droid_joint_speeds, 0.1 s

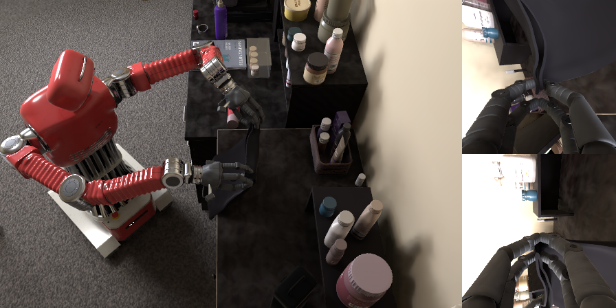R joints 119 -4 -74 48 -108 29 14, 832 214 203, 68 71 -19, -13 -14 -98, 0, tips 18 -3 147, 18 7 148, -18 6 148, -18 -10 148. L joints 128 64 -72 100 -112 82 -140, 697 409 192, 79 9 -61, -61 -7 -79, 1, tips 19 7 147, 18 -11 147, -18 -5 147, -18 4 147. Torso joints 136. Camera 1248 -284 1300, -39 40 -83, 72 70 0

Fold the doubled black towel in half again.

[0.04, -0.15, 0.02, -0.23, -0.01, -0.07, 0.00, 1.00, 0.000, 0.000, 0.000, 0.000, 0.000, 0.000, 0.000, 0.000, 0.000, 0.000, 0.000, 0.000, 0.03, -0.07, 0.02, -0.26, 0.02, -0.03, -0.19, 1.00, 0.000, 0.000, 0.000, 0.000, 0.000, 0.000, 0.000, 0.000, 0.000, 0.000, 0.000, 0.000, 0.000]
